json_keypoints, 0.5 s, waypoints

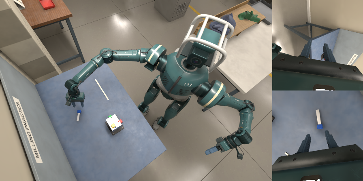R 576 -466 94, 23 16 -96, 65 -76 2, 46. L 310 396 209, 66 -31 -69, 57 -38 72, 38. Base. Camera 656 3 1092, -40 -20 -90, -60 79 9
{"right": {"points": [549.0, -484.9, 209.8, 554.8, -440.6, 93.6, 597.4, -490.8, 95.2]}, "left": {"points": [231.5, 432.8, 291.3, 327.0, 384.4, 229.7, 293.7, 406.7, 187.8]}, "base": [0.0, 0.0, 0.000]}

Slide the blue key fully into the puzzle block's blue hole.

{"right": {"points": [557.9, -493.9, 188.3, 566.2, -446.3, 73.6, 606.1, -498.7, 73.7]}, "left": {"points": [231.7, 432.9, 291.2, 327.1, 384.5, 229.6, 293.8, 406.7, 187.7]}, "base": [0.0, -0.2, 0.000]}
